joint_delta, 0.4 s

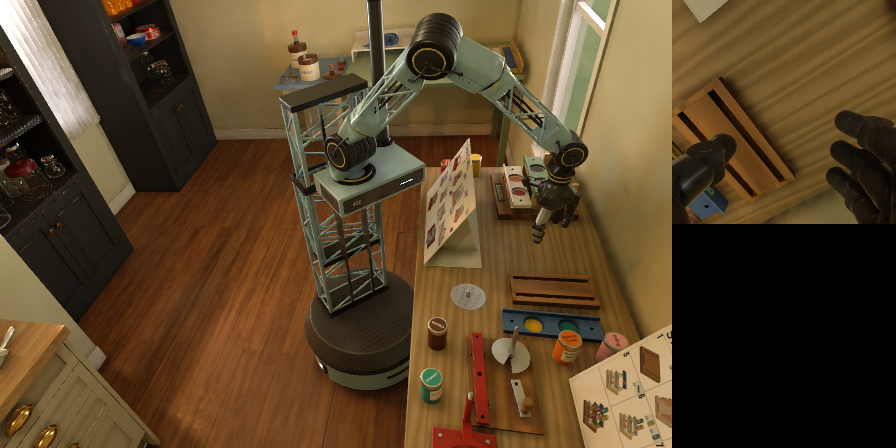R joints -13 37 31 105 -26 45 -47, 584 386 163, 0 1 -100, -25 97 0, 88, tips 0 -57 176, 30 54 178, 0 54 178, -30 55 178. Torso joints 581. Base. Camera 1201 -566 1084, -71 29 -64, 47 87 -12

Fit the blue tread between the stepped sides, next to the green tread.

R612553527454451521254501t500499500i500500500m500500500r500500500 B500500500
